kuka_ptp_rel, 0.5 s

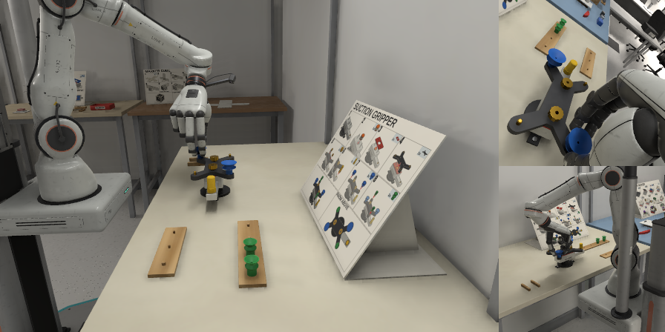R joints -31 4 116 -63 105 104, 440 80 966, -1 -4 -100, -12 -99 4, 30, tips 22 39 176, 34 90 178, 8 91 177, -14 61 79, -31 59 72. Torso joints 455. Base. Camera 559 -977 1253, 3 95 -31, 100 -4 -2

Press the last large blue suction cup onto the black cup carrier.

PTP_REL {A1 1.56, A2 -2.28, A3 -1.22, A4 -1.82, A5 2.57, A6 -4.45}
GRIP(47.7)
SET_thumb({thumb_x -0.2, thumb_y -11.7, thumb_z 0.5})
SET_index({index_x 0.2, index_y 14.5, index_z -0.5})
SET_middle({middle_x 1.0, middle_y 11.8, middle_z 0.6})
SET_ring({ring_x 0.7, ring_y -4.1, ring_z 5.4})
SET_little({little_x 0.2, little_y -2.9, little_z 3.7})
